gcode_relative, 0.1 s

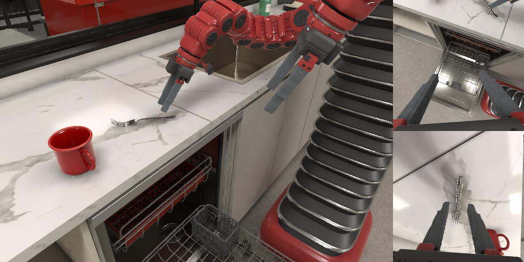R 603 -438 962, 42 -27 -87, 54 84 0, 35. L 642 -89 1128, 16 -40 -90, -90 -43 3, 80. Camera 1101 105 1375, -63 -52 -57, -64 77 0

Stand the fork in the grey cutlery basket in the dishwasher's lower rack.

T1 G91 G1 X0.1 Y0.2 Z0.0 A0.0 B0.2 C0.0 S28.9
T2 G91 G1 X0.0 Y0.2 Z0.0
